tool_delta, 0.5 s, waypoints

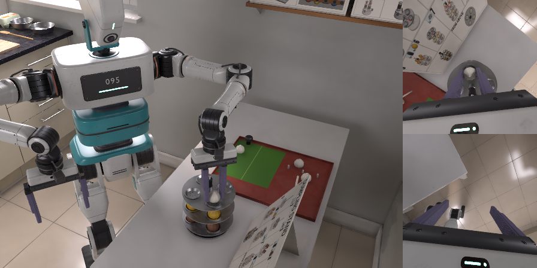R -403 819 787, 0 100 0, -89 0 -45, 128. L 53 800 838, 4 99 -13, -96 0 -28, 39. Base. Camera 1758, 1 56 83, 100 -2 0

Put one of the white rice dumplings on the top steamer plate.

R500500500 L500500506500500500499 B500500500
